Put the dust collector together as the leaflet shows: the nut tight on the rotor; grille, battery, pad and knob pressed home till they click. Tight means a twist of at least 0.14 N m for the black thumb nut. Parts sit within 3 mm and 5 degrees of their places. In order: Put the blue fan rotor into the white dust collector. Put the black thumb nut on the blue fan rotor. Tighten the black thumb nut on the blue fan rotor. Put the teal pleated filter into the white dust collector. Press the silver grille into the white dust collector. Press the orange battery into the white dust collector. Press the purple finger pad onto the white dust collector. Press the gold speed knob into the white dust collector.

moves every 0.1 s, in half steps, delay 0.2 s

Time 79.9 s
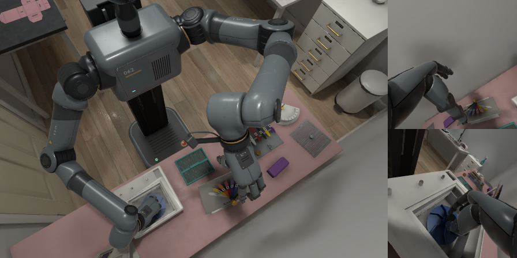C568 R465744267500600500566500575007t517533623i525566625m506545564r486543557e387693306 L533643281500600500445500584096t517513622i529394623m506393625r482393621e565618375

R500500500500574500500t501510497i499490497
R500500500500580500500t502510497
R500500500500578500500
R500500500500576500500
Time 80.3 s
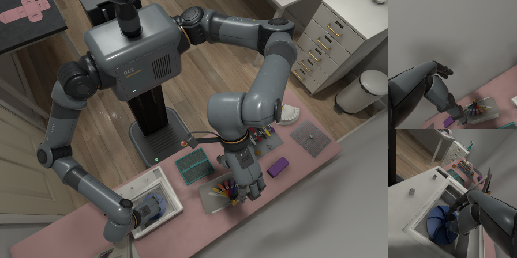C568 R464744267499600501590500543006t516533623i525566625m506545564r486543557e378696314 L533643281500600500445500584096t517513622i529394623m506393625r482393621e565618375

R499500498499570498500
R499500498498560499500
R500500500498552501500
R500500500500548500500
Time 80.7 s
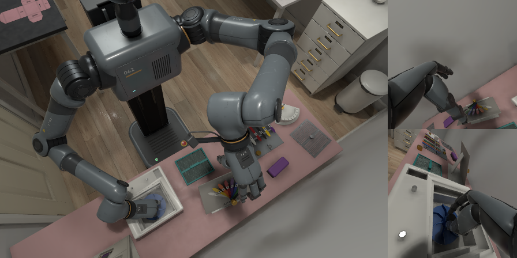C568 R464744268500600501600500490006t516533623i525567625m506545564r486543557e372699325 L533643281500600500445500584096t517513622i529394623m506393625r482393621e565618375

R500500500500548500500
R502500499499548502500
R500502500499548502500
R499502502500548500500
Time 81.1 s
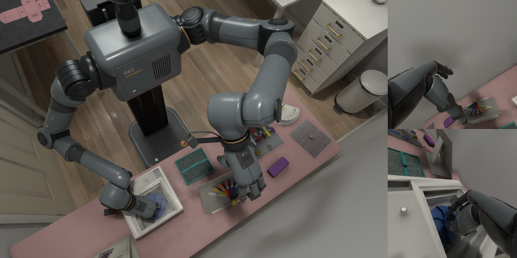C568 R465744268501600501589500455006t516533623i525567625m506545564r486543557e373705333 L533643281500600500445500584096t517513622i529394623m506393625r482393621e565618375

R499502502500546500500
R500502500501546502500
R500502500501548502500
R498502501501552502500
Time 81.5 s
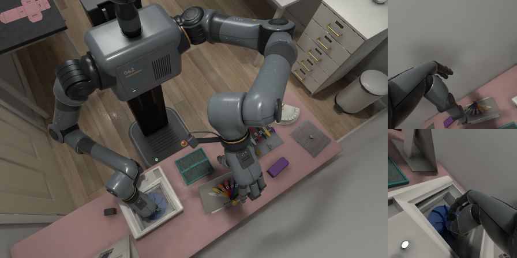C568 R465744269501600501568500427006t516533623i525567625m506545564r486543557e380711341 L533643281500600500445500584096t517513622i529394623m506393625r482393621e565618375

R500502500499556502500
R500502500499556502500
R500502500500558500500
R500502500500566500500
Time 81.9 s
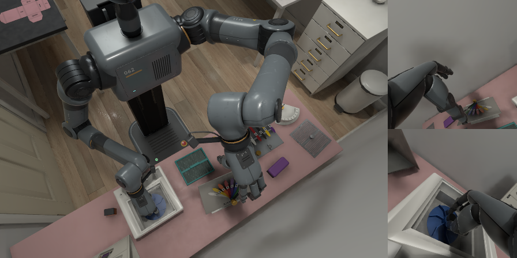C568 R466744269501600501534500406006t516533623i525567625m506545564r486543557e390717348 L533643281500600500445500584096t517513622i529394623m506393625r482393621e565618375

R499502498501574502500
R500500500501576502500
R500500500501578502500
R499500498501578502500
